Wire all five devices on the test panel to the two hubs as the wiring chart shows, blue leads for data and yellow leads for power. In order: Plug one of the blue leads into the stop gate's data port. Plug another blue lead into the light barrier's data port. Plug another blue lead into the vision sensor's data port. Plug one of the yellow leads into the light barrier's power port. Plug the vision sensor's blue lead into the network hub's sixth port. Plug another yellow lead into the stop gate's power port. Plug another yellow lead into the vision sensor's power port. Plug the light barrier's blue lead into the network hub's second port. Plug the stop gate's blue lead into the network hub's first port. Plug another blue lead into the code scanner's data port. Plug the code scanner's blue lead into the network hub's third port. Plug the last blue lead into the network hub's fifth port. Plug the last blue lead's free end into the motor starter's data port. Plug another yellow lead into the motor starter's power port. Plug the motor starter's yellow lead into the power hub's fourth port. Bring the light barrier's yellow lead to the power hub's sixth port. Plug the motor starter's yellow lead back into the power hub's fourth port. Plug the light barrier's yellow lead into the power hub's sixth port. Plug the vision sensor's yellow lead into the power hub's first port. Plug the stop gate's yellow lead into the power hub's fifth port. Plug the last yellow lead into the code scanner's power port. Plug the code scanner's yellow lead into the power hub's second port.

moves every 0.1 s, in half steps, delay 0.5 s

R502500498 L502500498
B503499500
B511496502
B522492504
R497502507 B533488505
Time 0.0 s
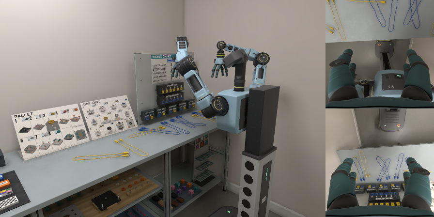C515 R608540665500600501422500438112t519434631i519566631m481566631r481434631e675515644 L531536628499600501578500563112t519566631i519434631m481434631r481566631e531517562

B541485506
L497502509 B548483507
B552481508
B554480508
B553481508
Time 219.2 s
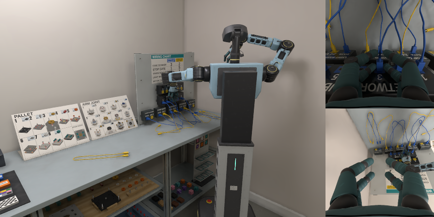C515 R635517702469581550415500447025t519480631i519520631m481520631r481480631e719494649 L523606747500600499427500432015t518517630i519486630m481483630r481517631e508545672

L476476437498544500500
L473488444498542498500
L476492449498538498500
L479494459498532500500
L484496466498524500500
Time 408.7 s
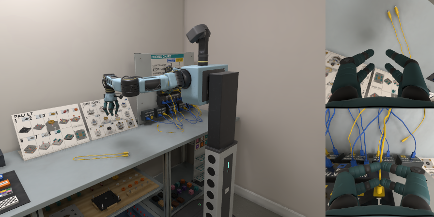C515 R509587724493599508430500429000t519496610i519507611m481508608r481492608e586548706 L412591592501600500462500407024t518520631i519480631m481480631r481520631e455539526

hold
Rt500497500m500503500
hold
hold
hold
R504496497
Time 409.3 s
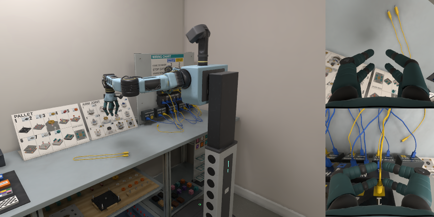C515 R509587725493599508429500429011t519487609i519513609m481514609r481486609e586548705 L412591592501600500462500407024t518520631i519480631m481480631r481520631e455539526

R507484493
R512464488
R518444473
R519428454498502498500
R512444423497504496500e501470504
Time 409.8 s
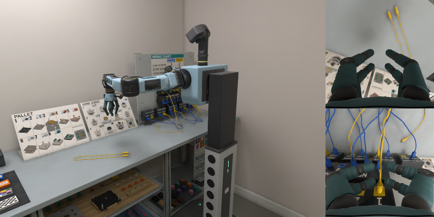C515 R509587725493599508429500429017t519484609i519517609m481517609r481483609e586548705 L412591592501600500462500407024t518520631i519480631m481480631r481520631e455539526

R501472391495504495500e492472501
R488516372493506493500e479480497
R479552368493506493500
R476580372493504493500
R474596376493504495500
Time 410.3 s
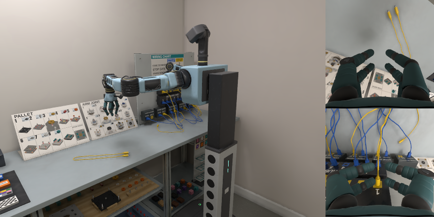C515 R511578720493599508429500429017t519484609i519517609m481517609r481483609e587545706 L412591592501600500462500407024t518520631i519480631m481480631r481520631e455539526

R477606380
R477612382493504497500
R476614388
R475618395493504497500
R471624409493504497500e448554456
